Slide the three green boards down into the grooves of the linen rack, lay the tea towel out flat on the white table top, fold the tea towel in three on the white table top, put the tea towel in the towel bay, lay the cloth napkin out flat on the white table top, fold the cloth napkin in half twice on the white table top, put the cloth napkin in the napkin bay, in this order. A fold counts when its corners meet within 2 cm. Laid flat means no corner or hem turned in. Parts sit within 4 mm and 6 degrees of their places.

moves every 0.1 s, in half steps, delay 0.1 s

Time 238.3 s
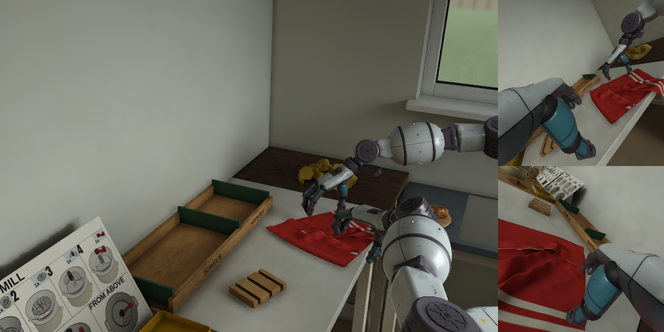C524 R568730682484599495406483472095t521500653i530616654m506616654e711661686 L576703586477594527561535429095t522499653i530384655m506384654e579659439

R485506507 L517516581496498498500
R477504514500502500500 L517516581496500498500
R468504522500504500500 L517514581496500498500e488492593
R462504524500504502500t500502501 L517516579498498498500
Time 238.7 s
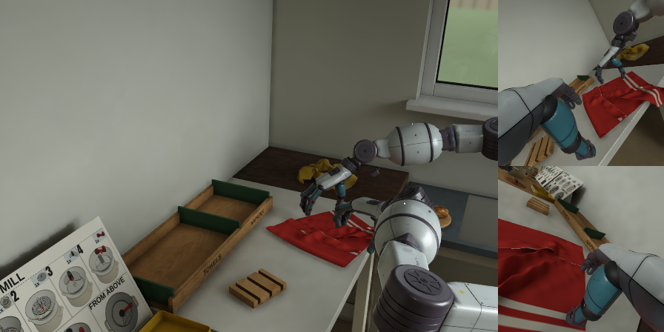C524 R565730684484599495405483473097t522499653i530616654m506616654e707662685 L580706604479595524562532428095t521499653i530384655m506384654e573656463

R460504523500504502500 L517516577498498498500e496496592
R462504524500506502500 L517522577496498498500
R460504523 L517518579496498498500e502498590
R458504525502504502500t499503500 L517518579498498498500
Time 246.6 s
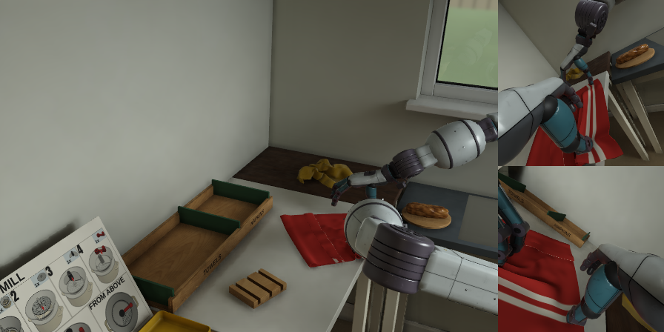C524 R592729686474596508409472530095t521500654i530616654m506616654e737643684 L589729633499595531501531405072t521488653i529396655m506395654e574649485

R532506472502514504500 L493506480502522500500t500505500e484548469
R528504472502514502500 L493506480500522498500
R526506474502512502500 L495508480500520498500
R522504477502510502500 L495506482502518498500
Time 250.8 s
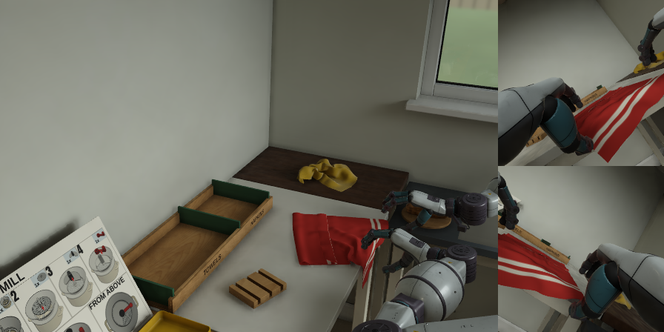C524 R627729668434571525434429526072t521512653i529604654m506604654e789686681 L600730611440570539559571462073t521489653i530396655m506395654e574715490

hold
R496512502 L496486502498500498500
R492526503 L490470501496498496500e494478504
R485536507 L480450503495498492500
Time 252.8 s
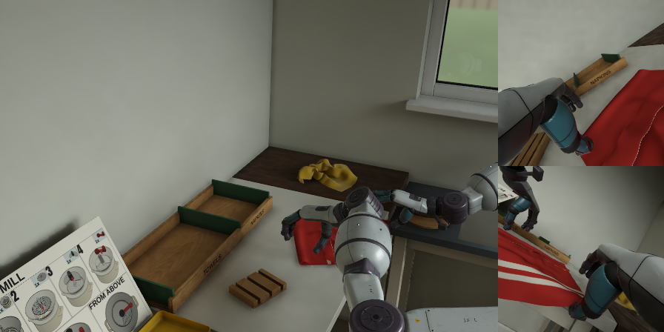C524 R614731674434571525434429526072t521511653i529604654m506604654e772676686 L543725621472595513586531459073t521489653i530396655m506395654e571701489

R500476498 L500524500500500500500
R500482500 L500516498
R500488500 L500510500
hold
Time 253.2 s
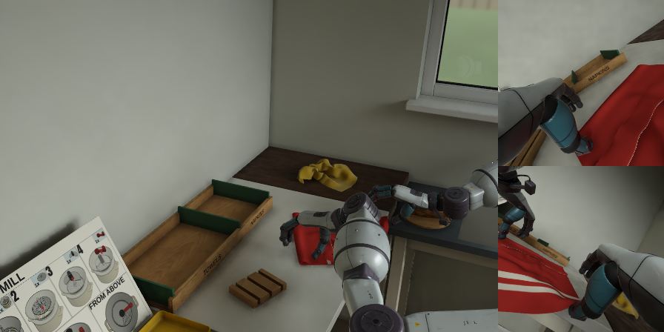C524 R614726674434571525434429526072t521511653i529604654m506604654e773675686 L543729621472595513586531459073t521489653i530396655m506395654e571704489

hold
R500500502
hold
hold
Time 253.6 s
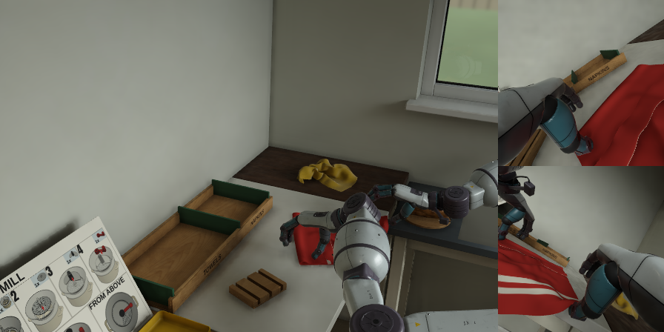C524 R614726674434571525434429526072t521511653i529604654m506604654e773675686 L543729621472595513586531459073t521489653i530396655m506395654e571704489

hold
hold
R500502502
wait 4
R502504498t500503500i500496500m500497500
R504508496t500504500i500495500m500495500
R506510496t500504500i500495500
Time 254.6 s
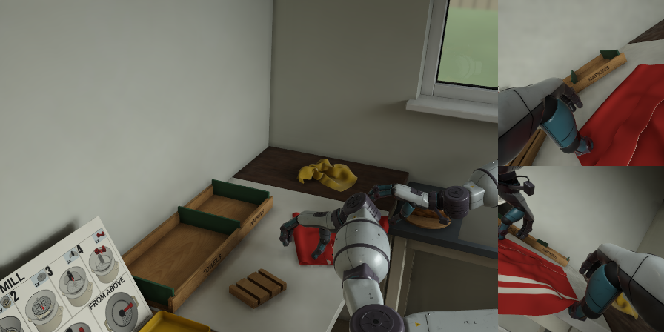C524 R614726674434571525434429526071t521512653i529603654m506604654e774676686 L543729621472595513586531459073t521489653i530396655m506395654e571704489

R506508498t500504500i500495500m500495500
R508506499t500504500i500495500m500495500
R508508499t500504500i501495500m500495500 Lt500499500
R506508496t500504500i501495500m500495500
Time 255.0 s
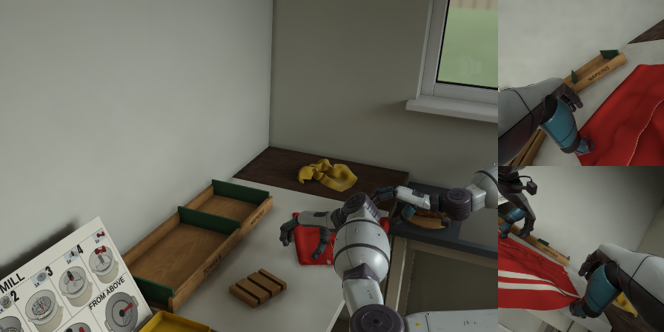C524 R616728673434571525434429526059t521517653i529596654m506597654e775677685 L543729621472595513586531459073t521489653i530396655m506395654e571704489

R504508496t500504500i500495500m500495500
R506508496t500504500i500495500m500495500
R506508498t500504500i500495500m500495500
R506508498t500505500i500495500m500495500
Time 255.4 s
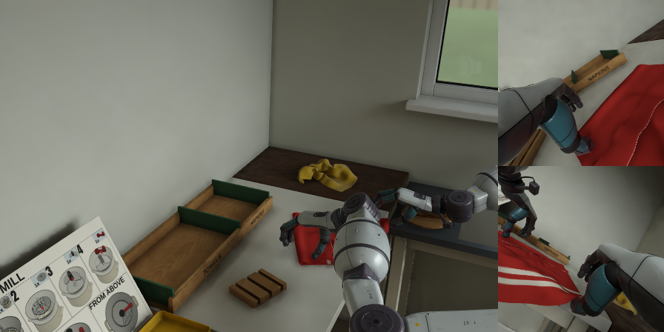C524 R617730673434571525434429526048t522522653i530590654m506591654e776678685 L543729621472595513586531459073t521488653i530396655m506395654e571705489

R506508498t500505500i500495500m500495500
R508508497t500505500i500495500m500495500 Lt501500501
R506508498t500505500i500495500m500495500
Rt500505500i500495500m500495500
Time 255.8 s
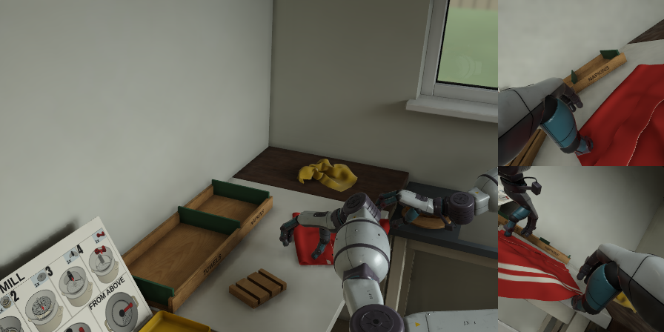C524 R619731672434571525434429526036t522527653i530584655m506584654e778679685 L543729621472595513586531459073t521488653i530396655m506395654e571705489

Rt500505500i500495500m500495500
Rt500505500i500495500m500495500 Lt500501500
Rt500505500i500495500m500495500 Lt500501499
Rt500506500i500495500m500495500
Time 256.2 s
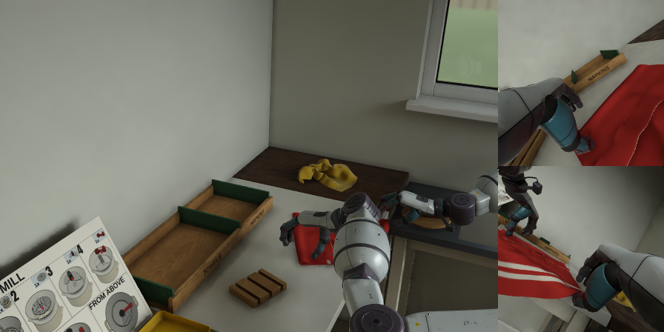C524 R619732672434571525434429526024t522533654i530577655m506578654e778679685 L543729621473595513586530459073t521488654i530396655m506395654e571704489

Rt499506500i500495500m500495500
R500500500t499506500i500495500m500495500
Rt500506500i500495500m500495500
Rt500506500i500494500m500495500
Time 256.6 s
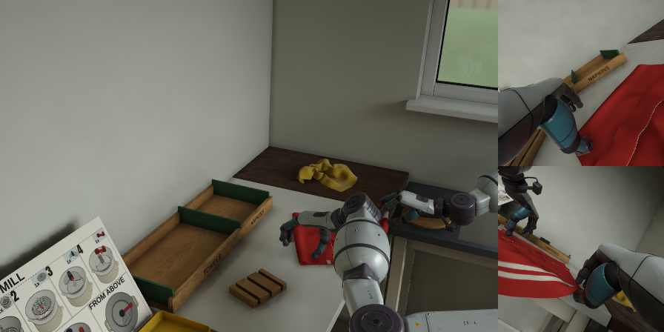C524 R619732672434571525434429526010t521540654i530571655m506571654e778679685 L543729621472595513586531459073t521489653i530396655m506395654e571705489

Rt500506500i500494500m500495500
Rt500506500i500494500m500495500
Rt500506500i500494499m500495500
Rt500508499m500495500
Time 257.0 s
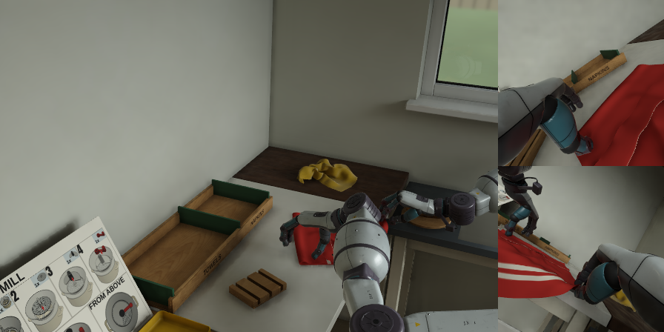C524 R619732672434571525434429526000t521546654i530565655m506566655e778679685 L543729621472595513586531459073t521489653i530396655m506395654e571705489

Rt500509497i499493497m500497498
Rt501516495i499489496m500494497
Rt501521493i499486495m500493496
Lt501501501
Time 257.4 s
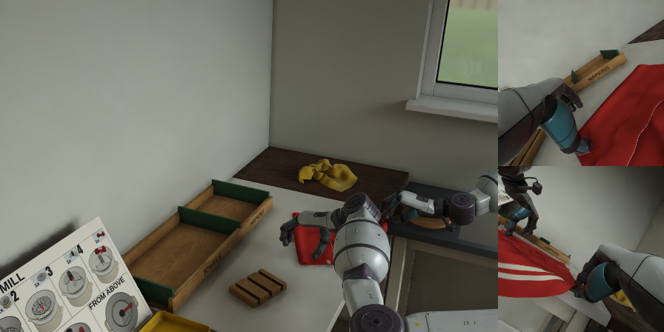C524 R619732672434571525434429526000t522547654i530564655m506564655e778679685 L543729621472595513586531459073t521489653i530396655m506395654e571705489

hold
hold
hold
hold
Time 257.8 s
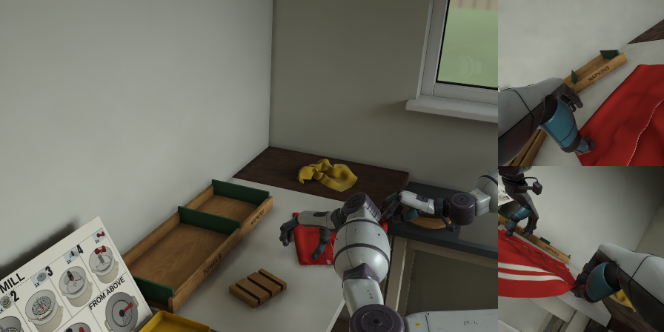C524 R619732672434571525434429526000t521547655i530563655m505564655e778679685 L543729621472595513586531459073t522489654i530396655m506395654e571704489

Lt500501500
hold
hold
Lt500501499
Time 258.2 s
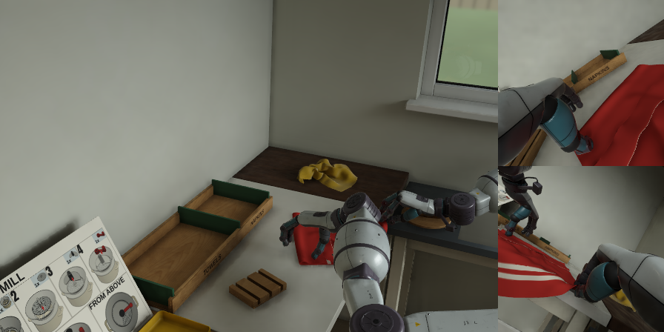C524 R619732672434571525434429526000t521547655i530563655m505564655e778679685 L543729621472595513586531459073t521489654i530396655m506395654e571704489

hold
hold
hold
hold
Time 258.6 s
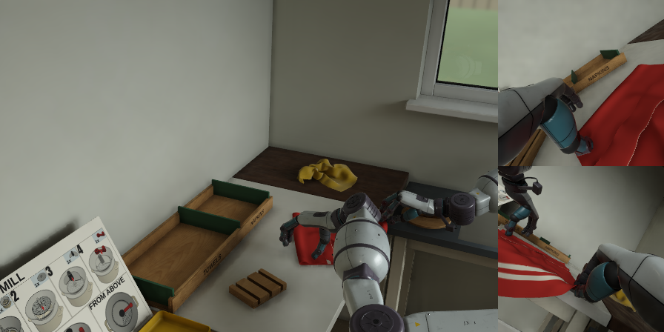C524 R619732672434571525434429526000t521547655i530563655m505564655e778679685 L543729621472595513586531459073t521489653i530396655m506395654e571705489

hold
hold
hold
Lt500501501
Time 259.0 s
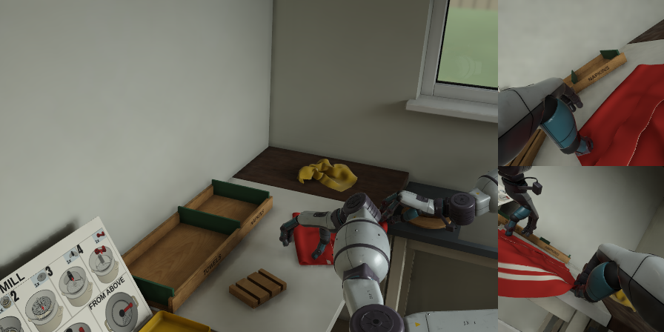C524 R619732672434571525434429526000t521547655i530563655m505564655e778679685 L543729621472595513586531459073t521489654i530396655m506395654e571705489

hold
hold
hold
hold
hold
hold
hold
hold
Lt500501499
hold
hold
hold
hold
hold
hold
Lt501501501
hold
hold
hold
Lt500501500
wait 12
Lt500501499
hold
hold
hold
hold
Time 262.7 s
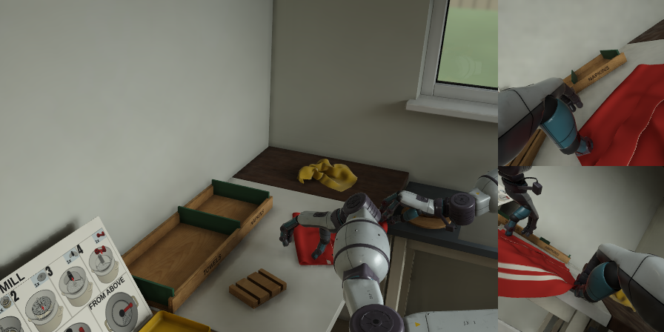C524 R619732672434571525434429526000t521547654i530563655m505564655e778679685 L543729621472595513586531459073t521489653i530396655m506395654e571705489

Lt500500501
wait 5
L498506502
R500502500500502500500 L496506506500502502500e500494500
L489506513500504502500
R500502500500504500500 L480506523500508502500
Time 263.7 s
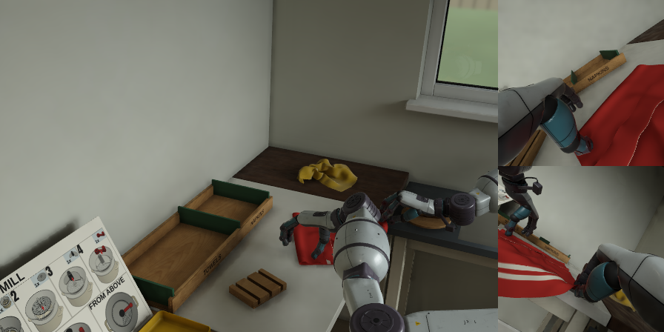C524 R619732672434571525434429526000t521547654i530563655m505564655e778679685 L543729622472595513586531458073t521489653i530396655m506395654e571704489

R500502500500506500500 L476504532502512500500t501500500
R498500500500508500500 L471504538502514500500
R498500500500508500500 L471504542502514502500
R498500498500508500500 L473504544502516502500t502500500e503494520
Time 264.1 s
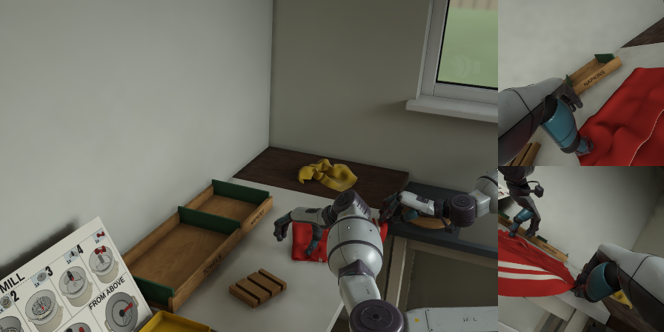C524 R619732672435571528436429529000t521547654i530563655m505564655e776678685 L538729628474595515582530452074t521490653i530396655m506395654e571703492

R498502498500508498500 L473504544502516502500t502499500
R498500500502508498500 L471504544502514502500
R500500500502508500500 L473506544502514502500
R500500500500508500500 L475506546502516502500t500499500
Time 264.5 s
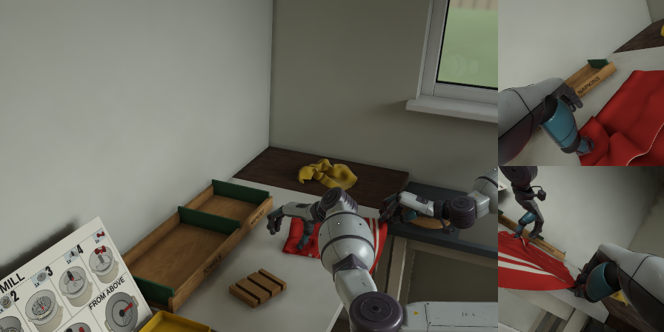C524 R619732672437570533437429532000t522547654i530563655m505564655e772675686 L532729638476595518576530442074t522489653i530396655m506395654e572702499

R500502500500508500500 L477504545502516500500
R498502500500508500500 L479504543502514500500e504494526
R498502498500506500500 L482504535502510502500
R498500498500504500500 L488504525502508502500
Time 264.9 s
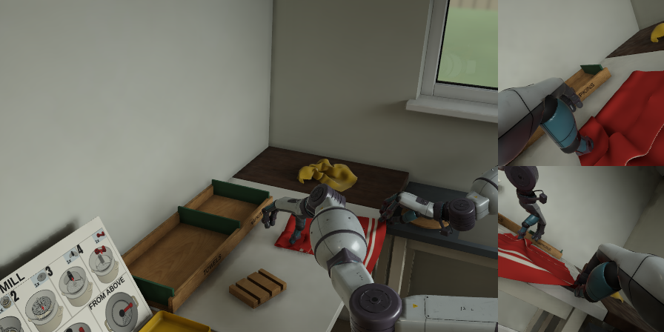C524 R619732672439571535439429536000t522547654i530563655m505564655e769674687 L528729647478595520570530435073t522489653i530396655m506395654e573700505

R498500500500504500500 L493504520t500499500
hold
L498504504502502502500
L498504500
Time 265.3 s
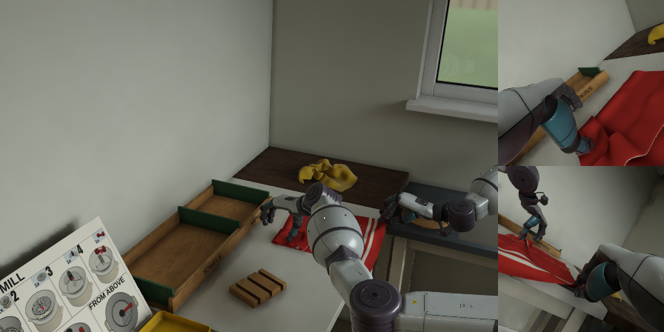C524 R619732672439571536440429537000t522547654i530563655m505564655e767673687 L527729649478595521568530434073t522489653i530396655m506395654e574700506

hold
R500500500
hold
hold
hold
Lt499499500
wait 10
Lt499500501
hold
hold
hold
Lt500500499
hold
Lt500501499
hold
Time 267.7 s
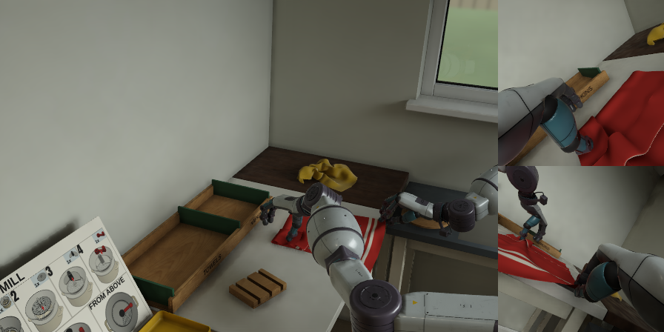C524 R619732672439571537440429537000t522547654i530563655m505564655e767673687 L527729649478595522568531434073t521489653i530396655m506395654e574700506

hold
Lt499500500
hold
L494504504
L490506505
L485506507
L487506507t500500501
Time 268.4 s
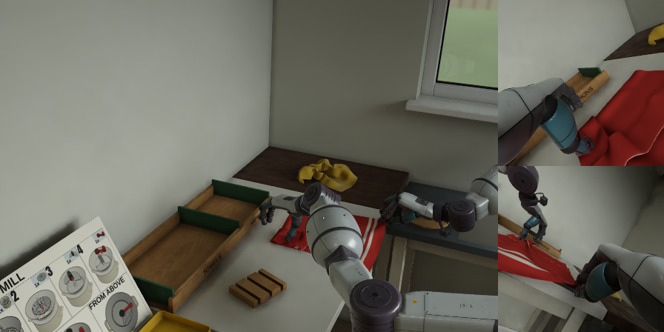C524 R619732672439570537440429537000t522547654i530563655m505564655e767673687 L526729650478595521568531434073t521489653i530396655m506395654e574700507

L492494505502498502500
L498480502504498504500
L511458493508496507500e495486484
L525444484509494511500
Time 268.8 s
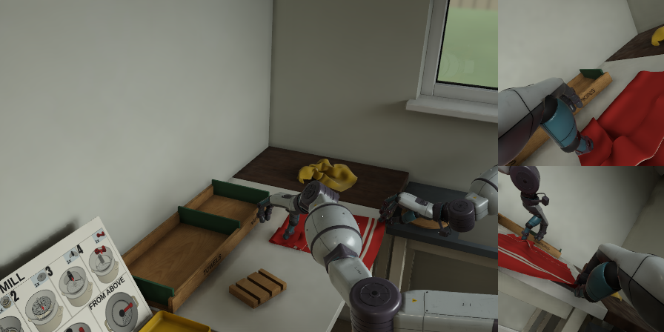C524 R619732672439571536440429537000t522547654i530563655m505564655e767674687 L524727651477595522568532435073t521489654i530396655m506395654e574700508

L548450473511494513500
L569472463511494513500t500500499
L579488459509494513500e491518451
L581490457509494511500
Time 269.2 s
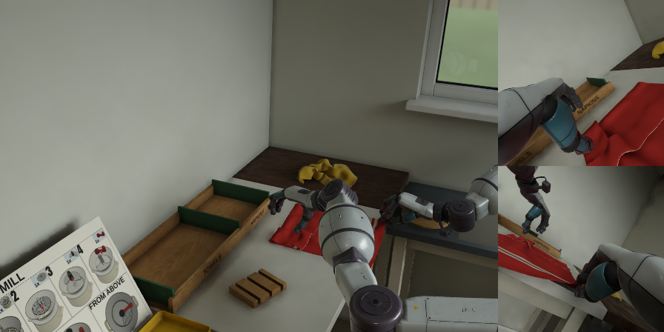C524 R619732672439571536440429537000t522547654i530563655m505564655e767673687 L535718645467590529568543441073t521489653i530396655m506395654e573700501

L583494459507494509500e496514466
L585496460505496508500
L585496460505496508500e500514476
L583500459505496508500
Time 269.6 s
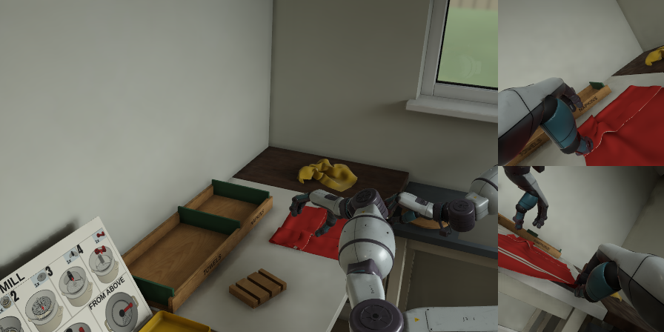C524 R619732672439571536440429537000t522547654i530563655m505564655e767673687 L551716637460586533566552446073t521489653i530396655m506395654e572704493

L583500459505494508500e501514486
L583502459505494508500
L585500460505494508500e502512494
Re504506500 L585504460505494508500
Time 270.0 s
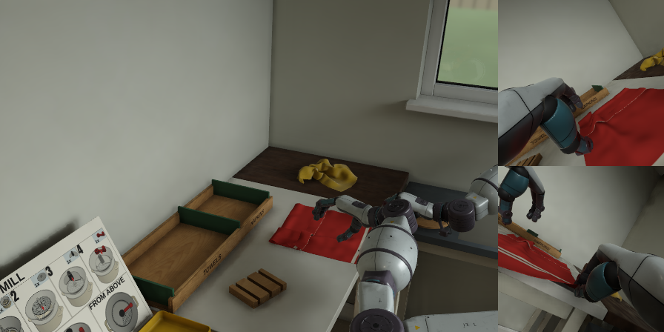C524 R619732672439571536440429537000t522547654i530563655m505564655e767673687 L570715628453580536564560452073t521489653i530396655m506395654e572708489

L585506460505494508500e504516506
L585514460505496508500
L583514461505496508500e507520515
L581528461503494508500
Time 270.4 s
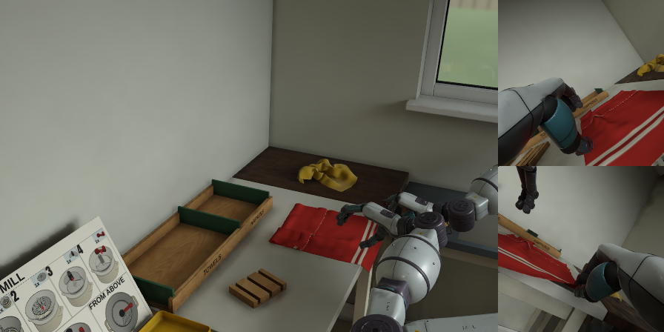C524 R619732672439571536440429537000t522547654i530563655m505564655e767673687 L587717620447575539562566457073t521489653i530396655m506395654e573713489

L572542467503494508500e510532523
L562556472503494510500
L539564483e513538511
L518566493
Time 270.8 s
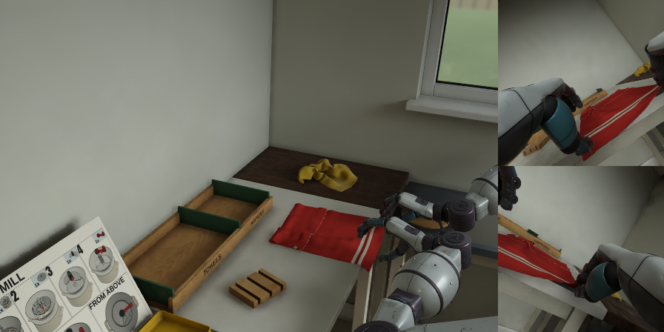C524 R619732672439571536440429537000t522547654i530563655m505564655e768674687 L598724615441571539559571461073t521489653i530396655m506395654e575718492

L502554498500498500500e508526495
L500542500
L500522500
hold
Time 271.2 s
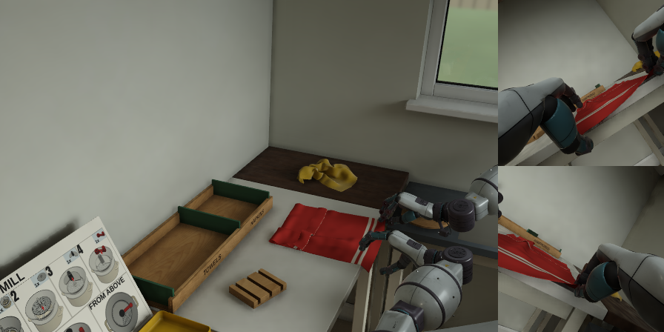C524 R619732672439571536440429537000t522547654i530563655m505564655e767674687 L599734614440570539559571462073t521489653i530396655m506395654e577724492

hold
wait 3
L500498500
hold
hold
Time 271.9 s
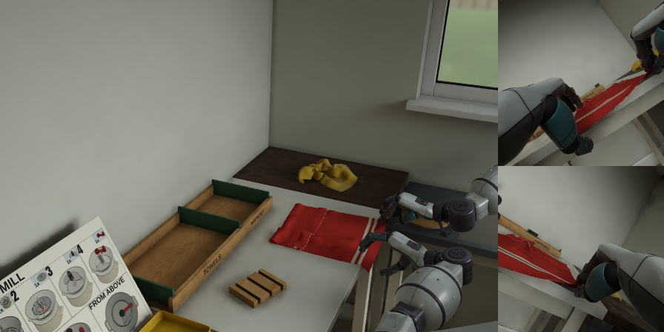C524 R619732672439571536440429537000t522547654i530563655m505564655e767674687 L599734614441570539559571462073t521489653i530396655m506395654e577725492

hold
L490512505
L479522509
L467524516e499498488
L459516519
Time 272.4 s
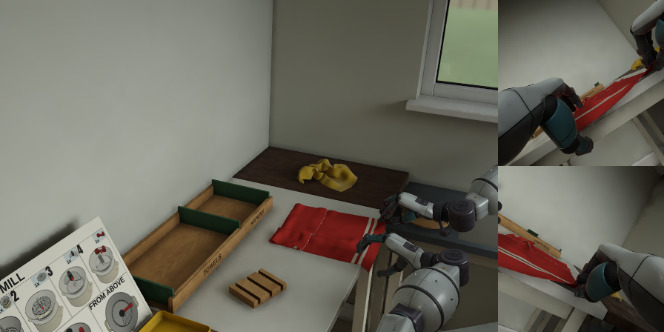C524 R619732672439571536440429537000t522547654i530563655m505564655e767674687 L597737615441571539559571462073t521489653i530396655m506395654e577726491

L461508519
L471506514
L485496507
L494488502e494488502
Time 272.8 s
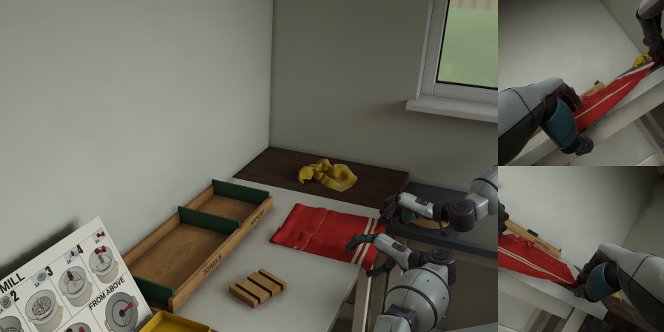C524 R619732672439571536440429537000t522547654i530563655m505564655e767673687 L589739619441571539559571462073t521489653i530396655m506395654e577725489

L500480500
L502476500
L502474500
L500472500
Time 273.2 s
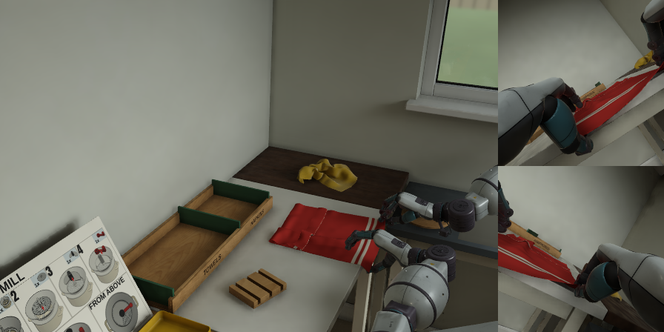C524 R619732672439571536440429537000t522547654i530563655m505564655e768674687 L589735619441570539559571462073t521489653i530396655m506395654e576723490

L500472500e496482504
L502474500
L502474500
L502478500
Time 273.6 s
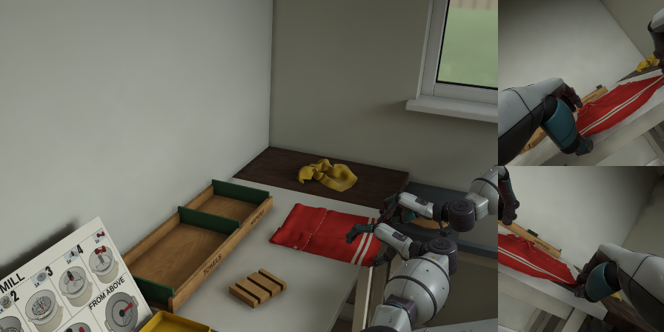C524 R619732672439571537440429537000t522547654i530563655m505564655e767673687 L590730619441570539559571462073t521489653i530396655m506395654e575720490

L500480500
L500488500
hold
hold
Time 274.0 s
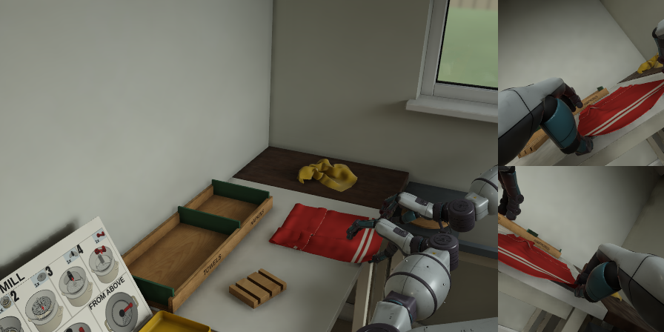C524 R619732672439571536440429537000t522547654i530563655m505564655e767673687 L590726619441571539559571462073t521489653i530396655m506395654e575719491

L500498500
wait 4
L500504500t500496500i500503500m500504500
L502506498t500494500i500505500m500505500
L504506496i500505500m500505500e498496500
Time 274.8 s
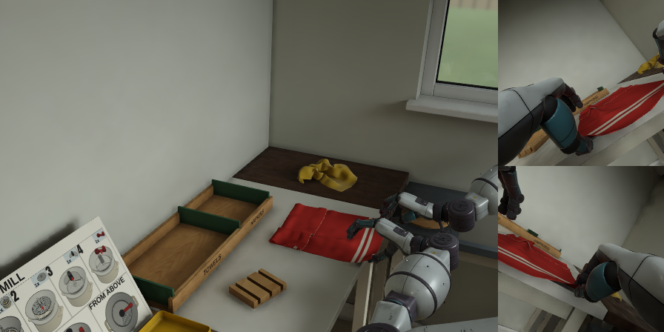C524 R619732672439571536440429537000t522547654i530563655m505564655e767673687 L590726619441570539559571462072t521488653i529396655m506396655e575719491

L506506496t500495500i500505500m500505500
L504506496t500496500i500505500m500505500
L504508496t500496500i500505500m500505500
L504506496t500496500i500505500m500505500
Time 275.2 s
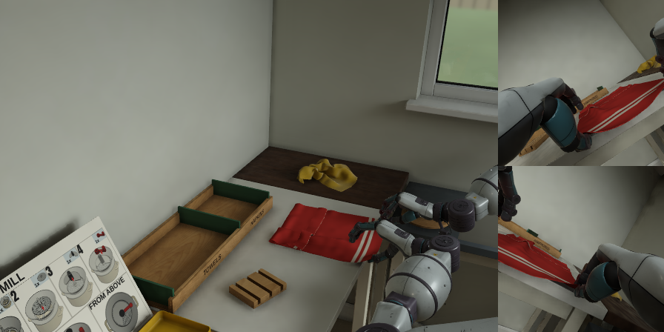C524 R619732672439571536440429537000t522547654i530563655m505564655e768674687 L591728618441570539559571462057t521481653i529404655m506404655e575719491

L506506496i500505500m500505500
L506506498t500496500i500505500m500505500
L504506498i500505500m500505500
L504506496t500496500i500505500m500505500
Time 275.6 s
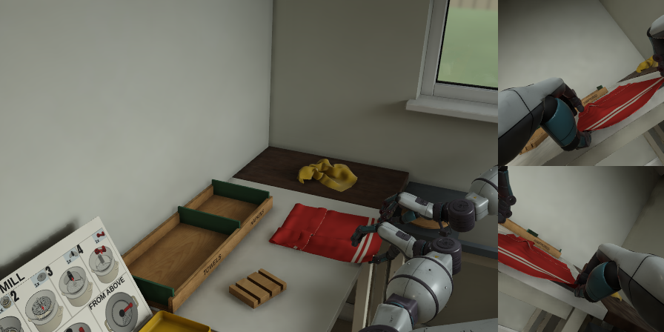C524 R619732672439571536440429537000t522547654i530563655m505564655e768674687 L592729617441570539559571462048t521478653i529410655m506409655e575720491

L504504496t500496500i500505500m500505500
L504506496t500496500i500505500m500505500
L504506496t500496500i500505500m500505500
L504506496t500496500i500505500m500505500
